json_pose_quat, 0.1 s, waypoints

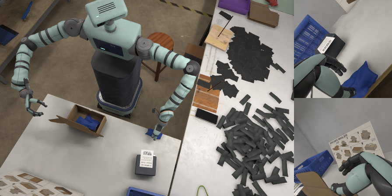R 619 -179 998, -3 97 -24, 100 3 -1, 31, tips 13 17 104, 18 61 105, 4 61 105. L 488 451 795, 0 0 -100, -100 6 0, 39, tips 12 -13 104, 18 -65 105, 3 -66 105. Base. Camera 819 379 1992, -42 -4 -91, -30 95 10
{"right": {"position": [0.619, -0.179, 0.998], "rotation": [0.443, -0.551, -0.565, -0.426], "gripper": 0.031, "thumb": [0.013, 0.017, 0.104], "index": [0.018, 0.061, 0.105], "middle": [0.004, 0.061, 0.105]}, "left": {"position": [0.488, 0.451, 0.795], "rotation": [0.001, 0.687, -0.727, 0.000], "gripper": 0.039, "thumb": [0.012, -0.013, 0.104], "index": [0.018, -0.065, 0.105], "middle": [0.003, -0.066, 0.105]}, "base": [0.000, 0.000, 0.000]}

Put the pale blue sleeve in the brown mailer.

{"right": {"position": [0.619, -0.179, 0.999], "gripper": 0.030, "thumb": [0.013, 0.018, 0.105]}, "left": {"position": [0.489, 0.451, 0.795], "rotation": [0.000, 0.688, -0.726, 0.000]}, "base": [0.000, 0.000, -0.001]}
